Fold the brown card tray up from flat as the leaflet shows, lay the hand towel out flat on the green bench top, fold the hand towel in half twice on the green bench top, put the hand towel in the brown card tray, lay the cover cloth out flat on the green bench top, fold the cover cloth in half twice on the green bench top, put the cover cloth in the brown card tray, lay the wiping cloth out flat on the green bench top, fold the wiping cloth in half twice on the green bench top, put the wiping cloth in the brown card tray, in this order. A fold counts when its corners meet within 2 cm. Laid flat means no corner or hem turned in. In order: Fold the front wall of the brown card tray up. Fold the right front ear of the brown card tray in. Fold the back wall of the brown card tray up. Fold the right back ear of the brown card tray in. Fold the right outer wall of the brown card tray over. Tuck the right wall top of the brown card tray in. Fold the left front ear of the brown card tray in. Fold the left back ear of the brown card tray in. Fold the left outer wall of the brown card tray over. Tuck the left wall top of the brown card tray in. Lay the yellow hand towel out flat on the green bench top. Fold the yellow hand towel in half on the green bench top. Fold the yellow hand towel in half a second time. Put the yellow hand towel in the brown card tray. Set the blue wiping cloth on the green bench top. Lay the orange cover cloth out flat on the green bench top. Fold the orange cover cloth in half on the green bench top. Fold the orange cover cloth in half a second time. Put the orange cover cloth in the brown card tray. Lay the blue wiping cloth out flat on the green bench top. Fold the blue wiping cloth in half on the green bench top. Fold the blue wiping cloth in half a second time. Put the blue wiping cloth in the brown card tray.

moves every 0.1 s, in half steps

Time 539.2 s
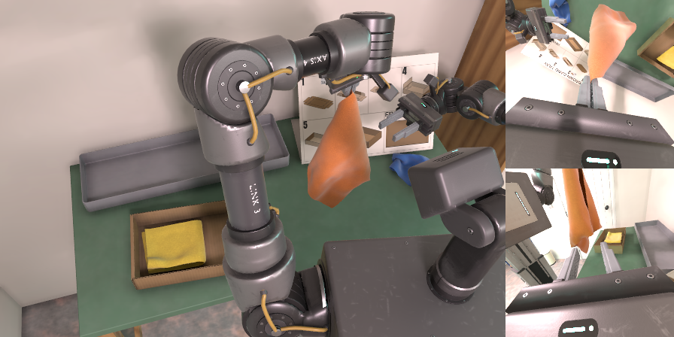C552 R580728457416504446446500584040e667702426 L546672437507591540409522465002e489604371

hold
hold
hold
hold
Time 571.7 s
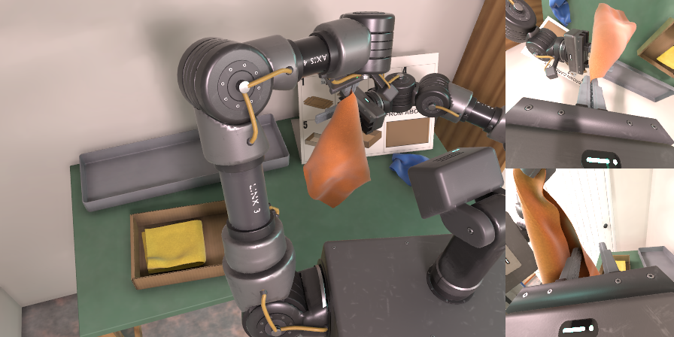C552 R535698436413497450450500587034e652703430 L546672437507591540409522465002e489604371

hold
hold
hold
hold
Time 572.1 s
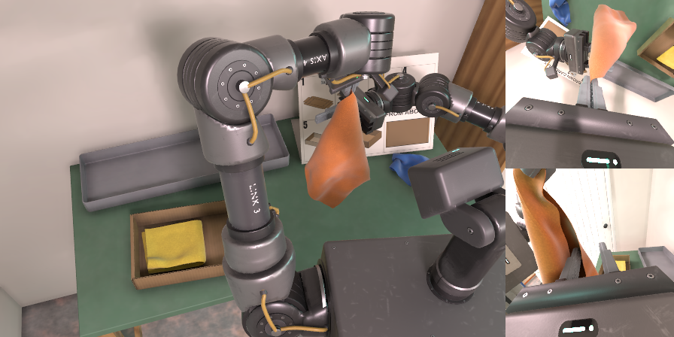C552 R535698436413497450450500587034e652703430 L546672437507591540409522465002e489604371

hold
hold
hold
hold
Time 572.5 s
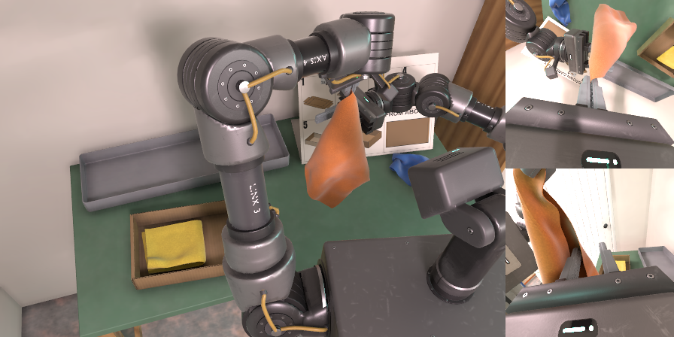C552 R535698436413497450450500587034e652703430 L546672437507591540409522465002e489604371

hold
hold
hold
hold
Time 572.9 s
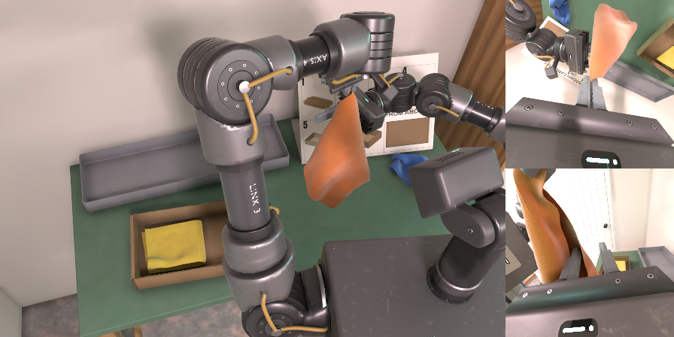C552 R535698436413497450450500587034e652703430 L546672437507591540409522465002e489604371

hold
hold
hold
hold
hold
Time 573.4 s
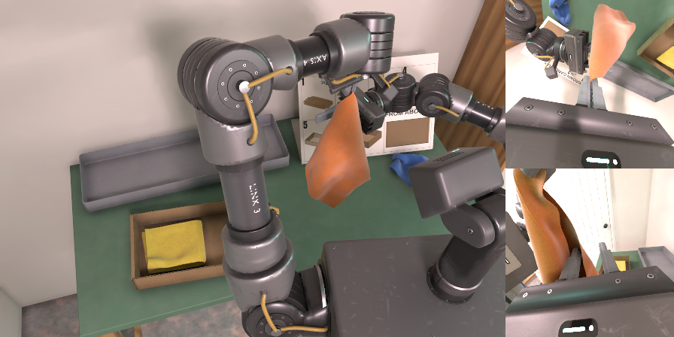C552 R535698436413497450450500587034e652703430 L546672437507591540409522465002e489604371

hold
hold
hold
hold
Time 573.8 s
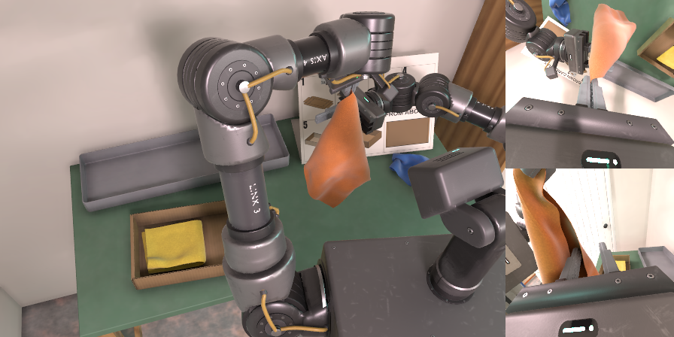C552 R535698436413497450450500587034e652703430 L546672437507591540409522465002e489604371

hold
hold
hold
hold
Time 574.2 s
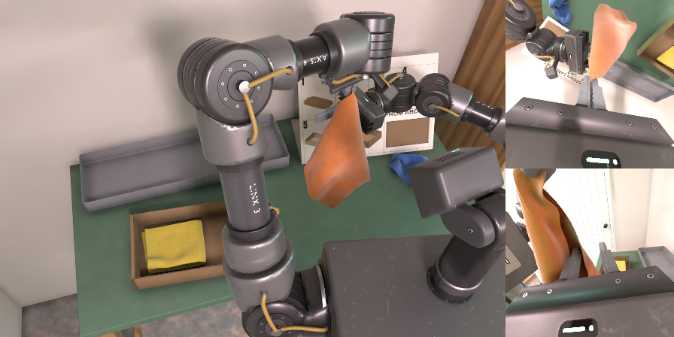C552 R535698436413497450450500587034e652703430 L546672437507591540409522465002e489604371

hold
hold
hold
hold
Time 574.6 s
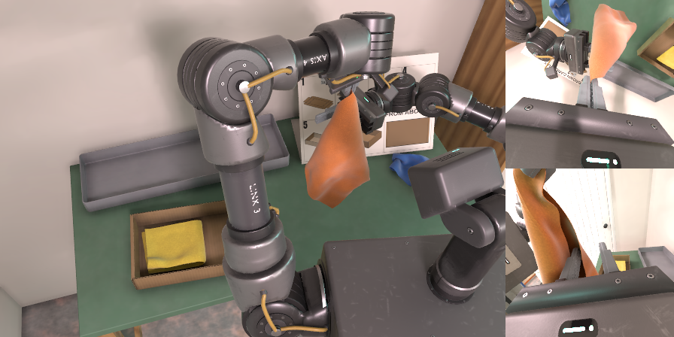C552 R535698436413497450450500587034e652703430 L546672437507591540409522465002e489604371

R500506500
R502512501
R504520501501500498500
R506526502501500498503
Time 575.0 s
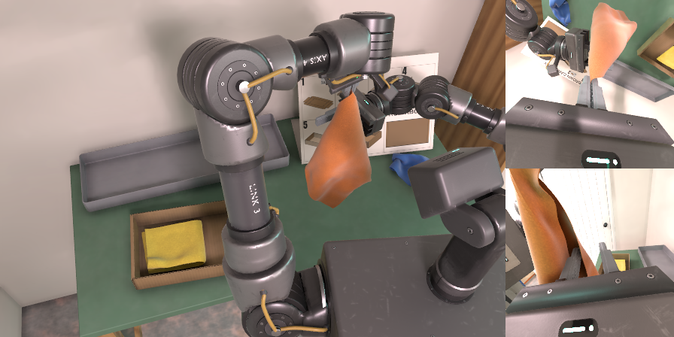C552 R535701436413497450450500587034e652704430 L546672437507591540409522465002e489604371

R506530505501500498503
R508534507501500498503
R509536505503500497495
R512542505503500497494
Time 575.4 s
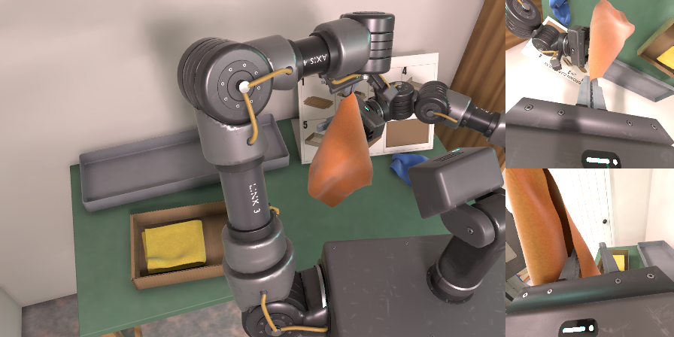C552 R537708437413499450450500587031e653706429 L546672437507591540409522465002e489604371

R513542506503500497500
R515546507501500496500
R515544507501500496500
R515544507501500496500
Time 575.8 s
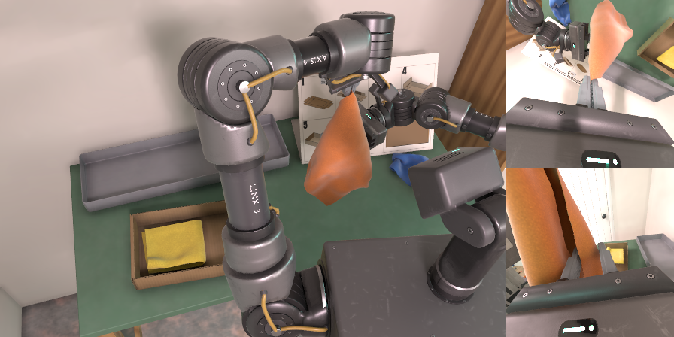C552 R540717439413502450450500587031e654708429 L546672437507591540409522465002e489604371

R515540507504500495500
R513534509504500495497
R510528506
R510524504501500496500
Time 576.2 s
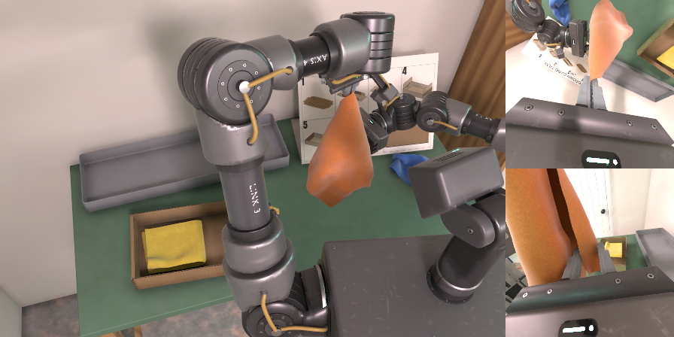C552 R542723440414505450450500587028e655708428 L546672437507591540409522465002e489604371

R507520504501500496500
R507514504503500497500
R503510503
hold
